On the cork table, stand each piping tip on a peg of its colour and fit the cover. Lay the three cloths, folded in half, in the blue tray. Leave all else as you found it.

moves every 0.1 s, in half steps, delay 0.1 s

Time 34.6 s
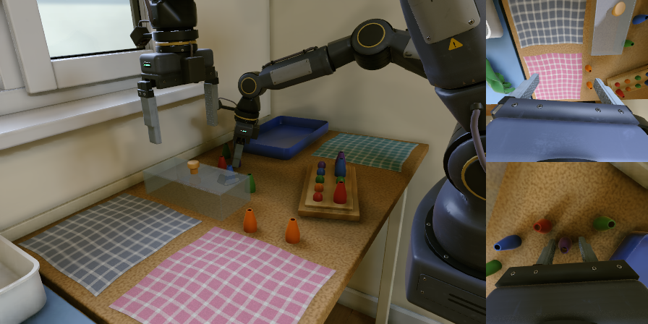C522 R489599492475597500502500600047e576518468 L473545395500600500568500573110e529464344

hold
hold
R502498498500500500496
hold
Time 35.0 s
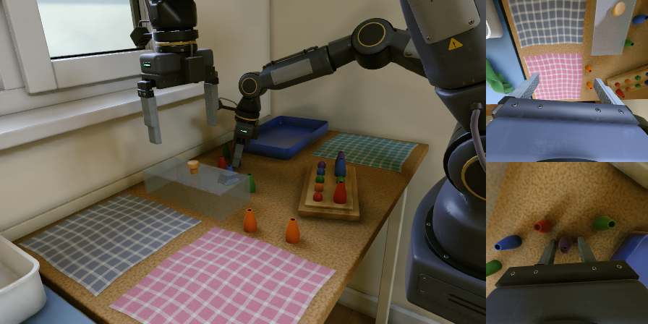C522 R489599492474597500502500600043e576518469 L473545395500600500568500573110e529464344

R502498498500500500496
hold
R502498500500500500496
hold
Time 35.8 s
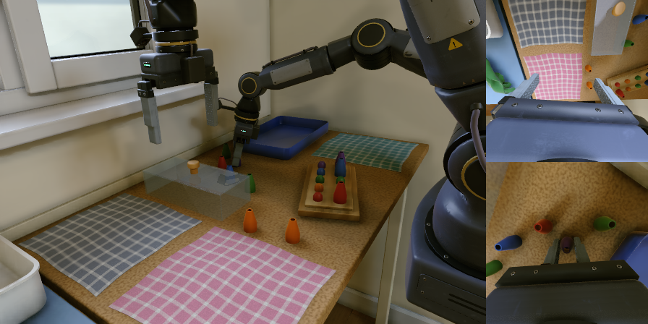C522 R489599492474597500502500600028e576518468 L473545395500600500568500573110e529464344

hold
R502498500
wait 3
R502486498
R503472497
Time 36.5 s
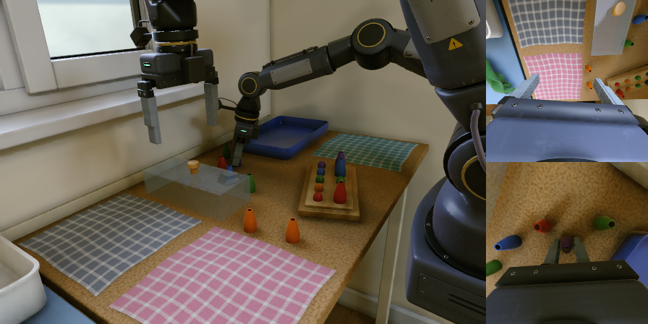C522 R489599492474597500502501600028e576518469 L473545395500600500568500573110e529464344

R501454496
R500442498
R502426500
R508418500
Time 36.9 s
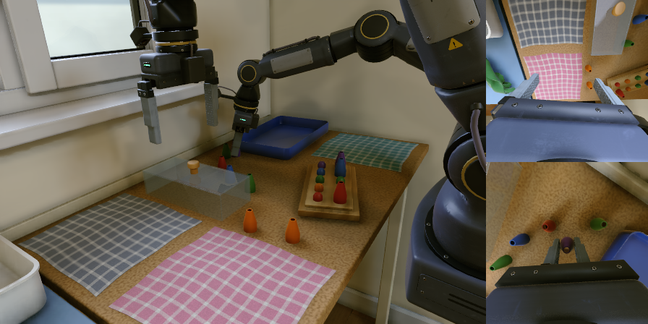C522 R489589492474597500502500600028e577514468 L473545395500600500568500573110e529464344

R524428491500502500500
R545450481500504500500e545436512
R567472475500508500500
R582488473500510500500
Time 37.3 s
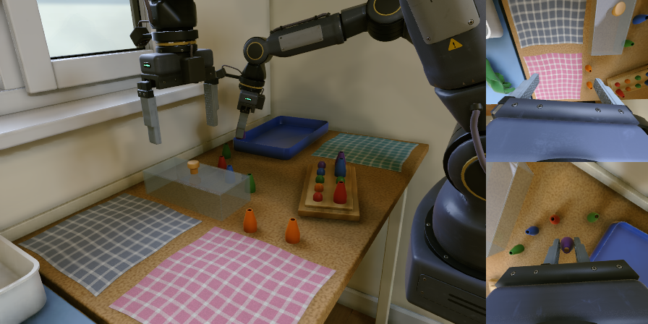C522 R495577490474597501504500600028e582502468 L473545395500600500568500573110e529464344

R589494468500510500500
R587496466500510500500
R588498464498510498500
R588500462498510498500
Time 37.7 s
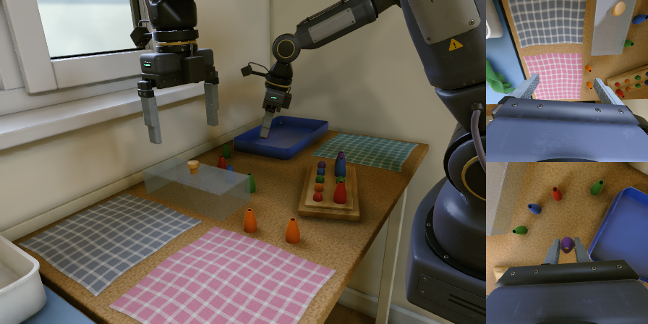C522 R513576483474596504512500599028e596486469 L473545395500600500568500573110e529464344

R590500462498510500500
R588500464500510500500
R588498464500510500500
R586500463500510498500
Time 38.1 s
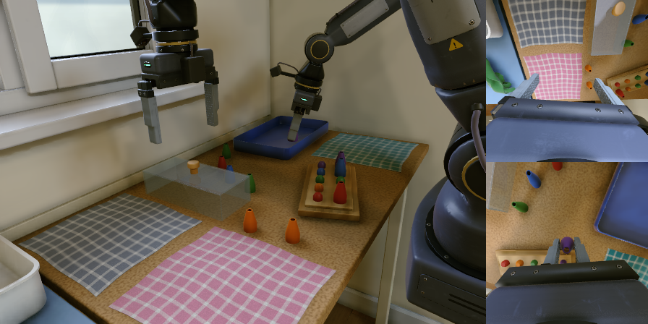C522 R528576476474596505518500598028e608475465 L473545395500600500568500573110e529464344

R581506466500510498500
R567518472500508500500
R545534483498506500500
R520544492
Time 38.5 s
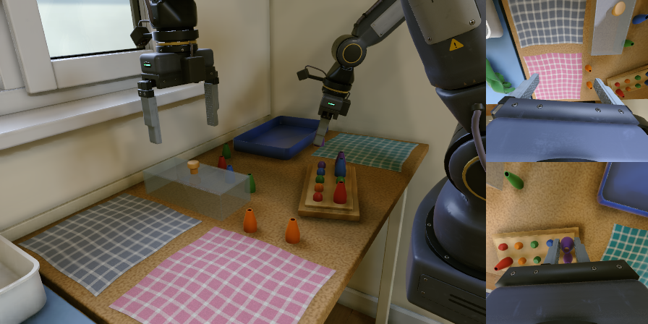C522 R546578469474596507526500597028e617468460 L473545395500600500568500573110e529464344

R505544497
R501534496
R500518498
R502506498
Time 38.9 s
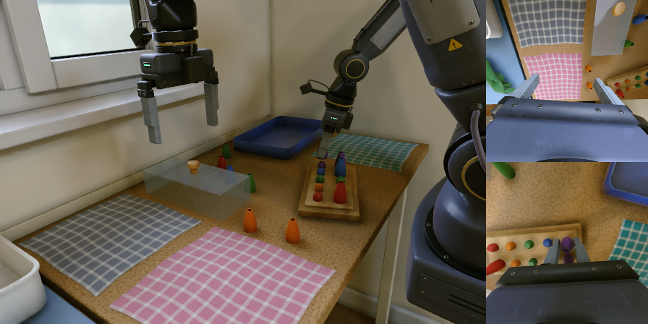C522 R547587468475597506526500597028e613470461 L473545395500600500568500573110e529464344

hold
hold
R502500500
R502506498
R502510498
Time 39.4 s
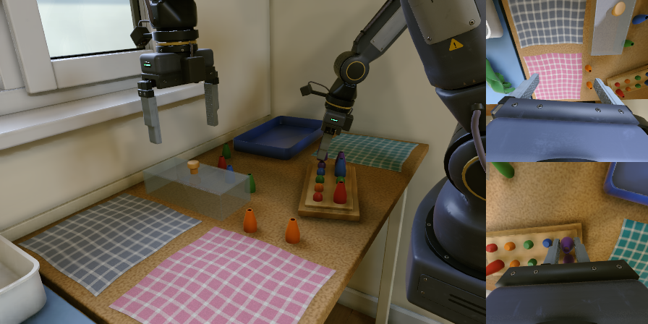C522 R547587469475597506526500597028e612470461 L473545395500600500568500573110e529464344

R502512498
R502512498
R500512498
R500510498
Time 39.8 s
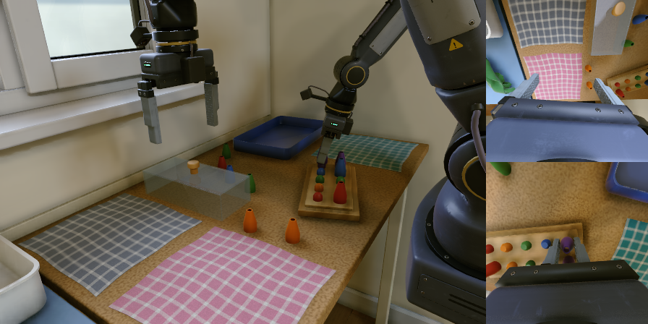C522 R547590468475597506526500597028e610471461 L473545395500600500568500573110e529464344

R500508498
R500508498
R502508498
R502506500
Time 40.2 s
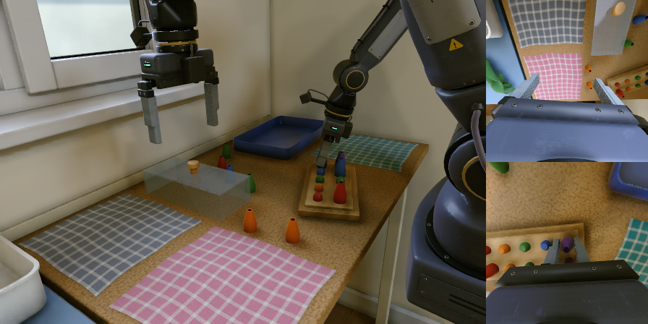C522 R547592468475597506526500597028e608472461 L473545395500600500568500573110e529464344

R502504500
R502502500
R502504498
hold
R502498500
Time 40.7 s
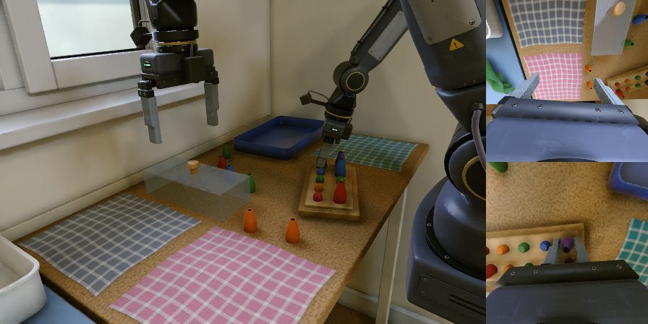C522 R547593468475597506526500597028e607472461 L473545395500600500568500573110e529464344

hold
hold
hold
hold
hold
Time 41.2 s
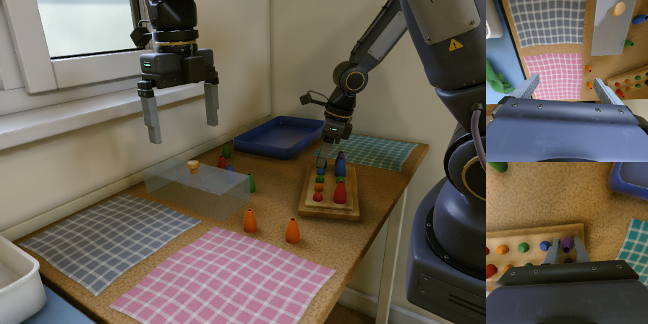C522 R547593468475597506526500597028e607473461 L473545395500600500568500573110e529464344

R502500498502500500514
R502500498502500500509
hold
hold
hold
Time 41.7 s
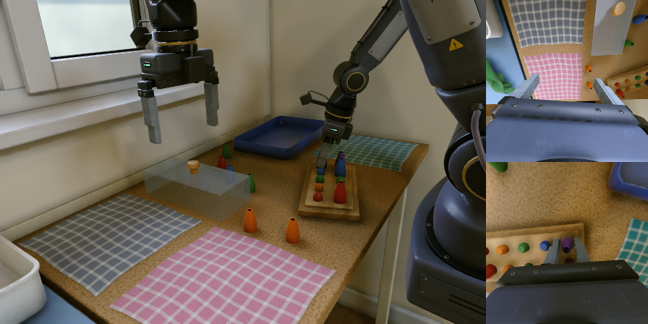C522 R547593468475597507526500597028e607472460 L473545395500600500568500573110e529464344

hold
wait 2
R502484500
R500470500
R500452500
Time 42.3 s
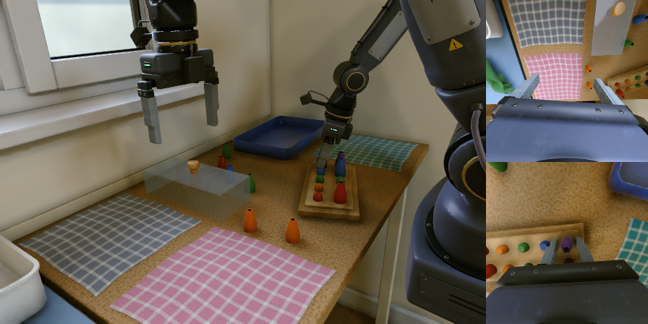C522 R547592468475597507526500597037e608472460 L473545395500600500568500573110e529464344

R497440503
R488436510500500502500
R473442519501502504505
R452464535503506507500
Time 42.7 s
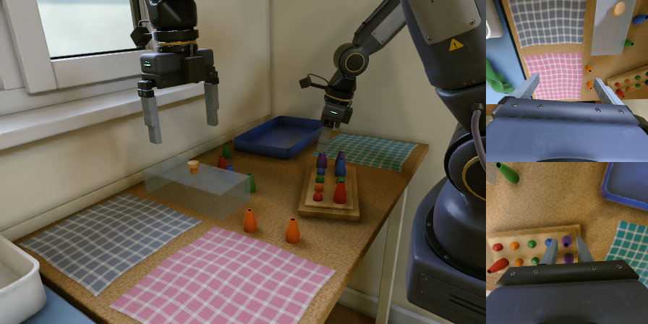C522 R545581469474596507526500597037e615468459 L473545395500600500568500573110e529464344

R430488548503510507500
R418502556503510507500
R417504554504510509500
R416504549506510511500
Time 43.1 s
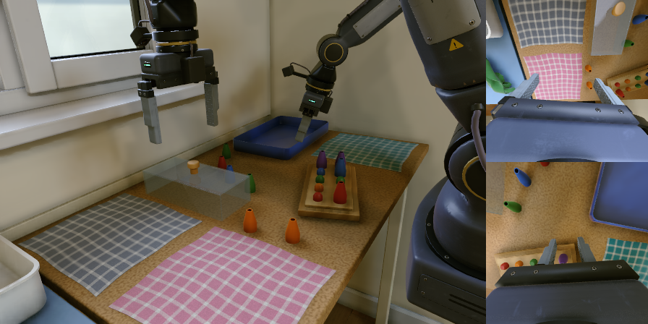C522 R534576477472595510531500595042e610472462 L473545395500600500568500573110e529464344

R416502547506510511505
R417502552504508509500
R418502558504510509500
R418502560504510511500
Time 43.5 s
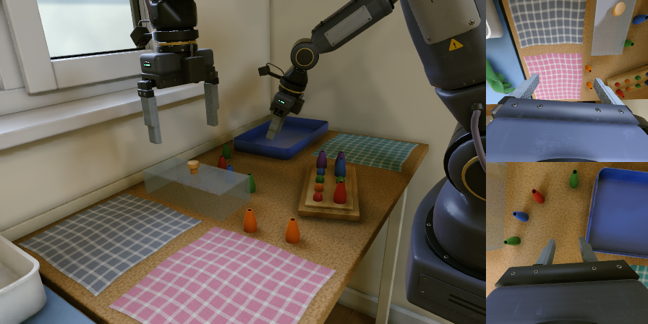C522 R517577487466593515537499593047e599480464 L473545395500600500568500573110e529464344

R420498556506510511500
R421498555506510511500
R417502552506510511505
R420510550504510511500
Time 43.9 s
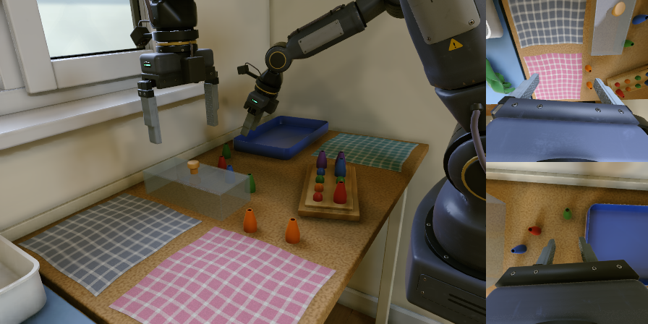C522 R497578501461590520545499590047e588492466 L473545395500600500568500573110e529464344

R427518546504508509500
R452538533503506507500
R476560517503502505497
R493568505
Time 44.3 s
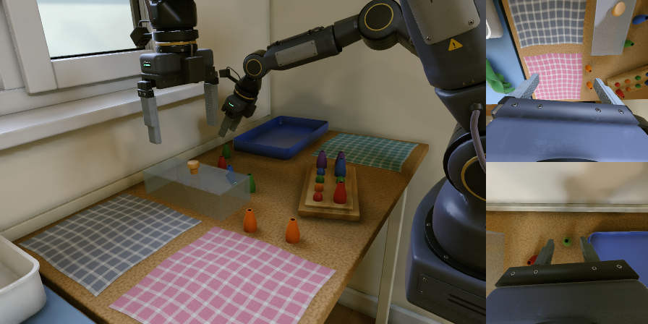C522 R483583510457587524550500587052e577509467 L473545395500600500568500573110e529464344

R498566498
R500550498500500500507
R502536498
R502518498
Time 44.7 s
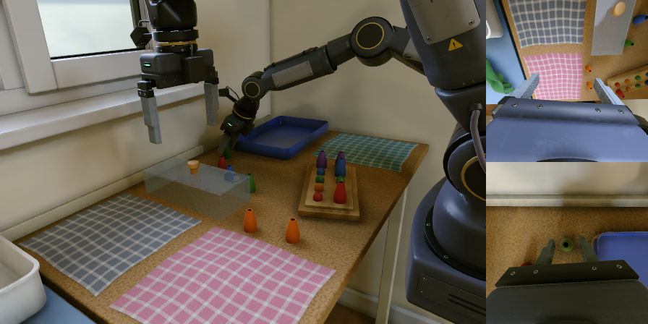C522 R481595511457587525550500587048e575517467 L473545395500600500568500573110e529464344

hold
hold
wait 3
R502498500500500500496
hold
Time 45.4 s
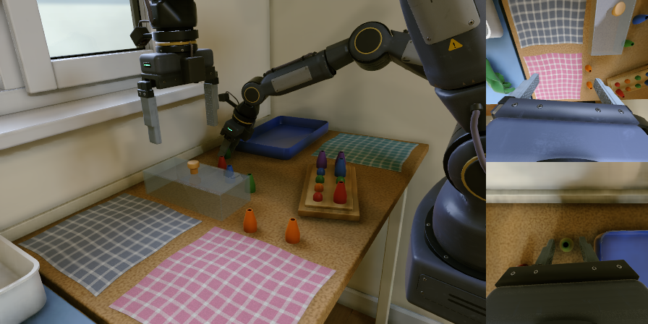C522 R481598510457587525550500587049e574519467 L473545395500600500568500573110e529464344

hold
R502498498500500502506
R502498498500500502506
R504498499500500500506
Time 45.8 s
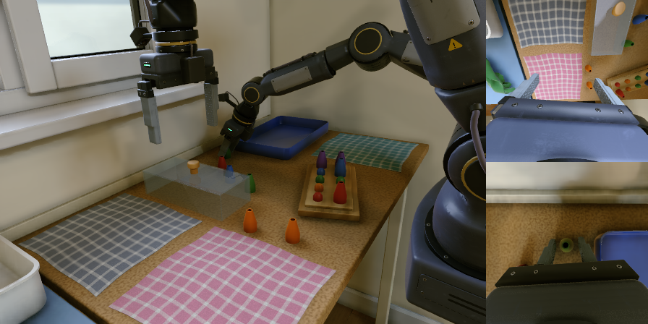C522 R481599511457587525550500587044e574519467 L473545395500600500568500573110e529464344

R504498499500500500506
R502498500500500500506
R502498500500500500506
R502498498500500500506
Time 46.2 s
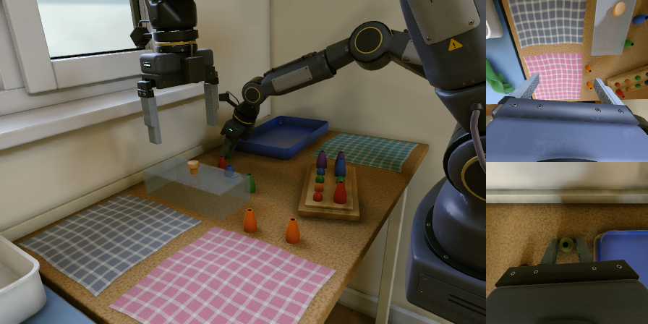C522 R481598511457587525550500587036e574519467 L473545395500600500568500573110e529464344

R502498498502500500506
R502498498500500500506
R502498498500500500506
hold
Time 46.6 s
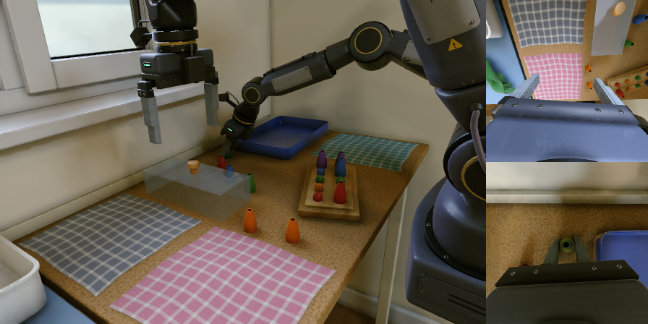C522 R481598510457587525550500587028e574519467 L473545395500600500568500573110e529464344

R502498500500500500506
hold
hold
R504498499
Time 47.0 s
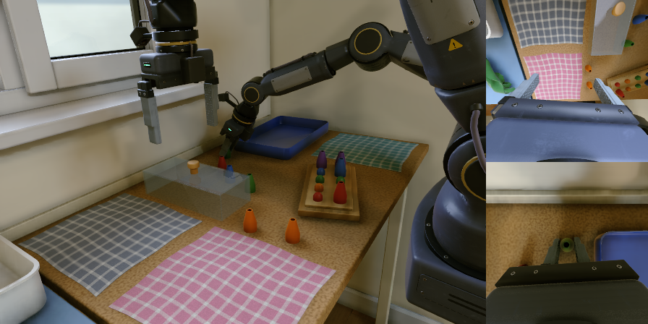C522 R481598511457587525550500587028e574519467 L473545395500600500568500573110e529464344

hold
hold
hold
R502486498
R502472498
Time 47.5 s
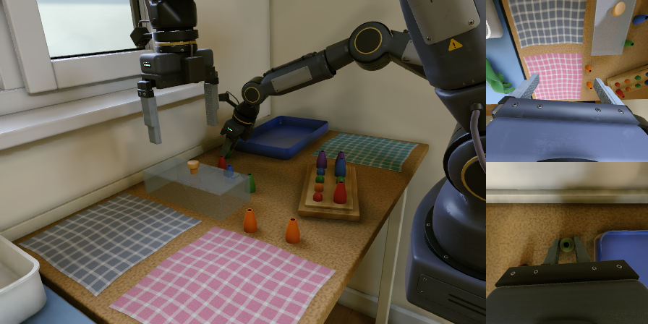C522 R481598511457587525550500587028e574519467 L473545395500600500568500573110e529464344

R502452498
R503442497
R505422497
R510416492
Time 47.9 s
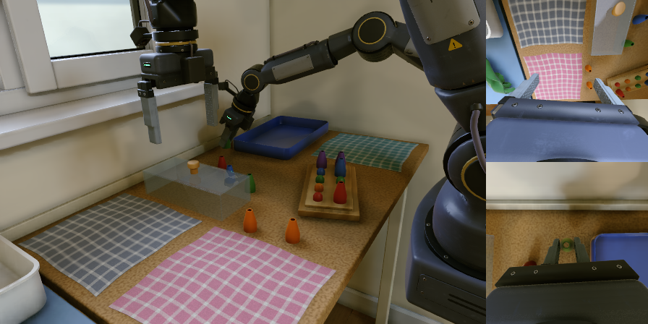C522 R481588510457587525550500587028e575514467 L473545395500600500568500573110e529464344

R523428478500498500500
R537456459500496500500e539430500
R553480442500494500500e546424498
R562494431500492500500e546424487
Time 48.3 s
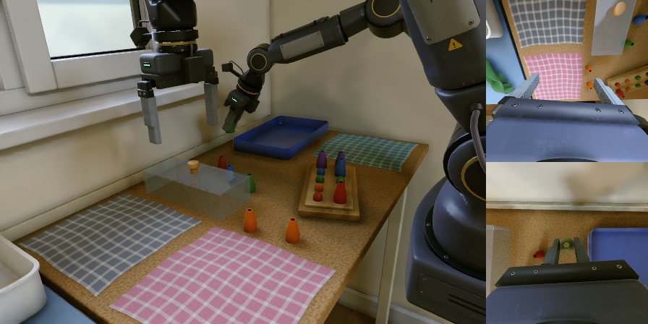C522 R485576506456587525549500587028e581501466 L473545395500600500568500573110e529464344

R567498428500492500500
R567498428498492500500
R566496430498492500500
R567496428498490500500
